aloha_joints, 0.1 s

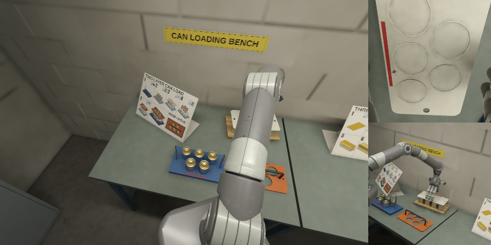R joints 34 65 -19 58 0 70 128, 585 -493 134, 0 -1 -100, -94 34 0, 152, tips 0 -99 172, 30 95 175, 0 96 175, -30 95 175. Torso joints 913. Base. Camera 14 135 928, 62 -18 -76, -28 -96 0
[0.593, 1.137, -0.329, 1.011, 0.005, 1.221, 2.234, 1.00, 0.000, -0.099, 0.172, 0.030, 0.095, 0.175, 0.000, 0.096, 0.175, -0.030, 0.095, 0.175, 0.913, 0.000, 0.000, 0.000]

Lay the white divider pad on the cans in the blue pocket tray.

[0.601, 1.175, -0.323, 0.995, 0.026, 1.199, 2.244, 1.00, 0.000, -0.098, 0.173, 0.030, 0.094, 0.176, 0.000, 0.096, 0.175, -0.030, 0.093, 0.177, 0.913, 0.000, 0.000, 0.000]
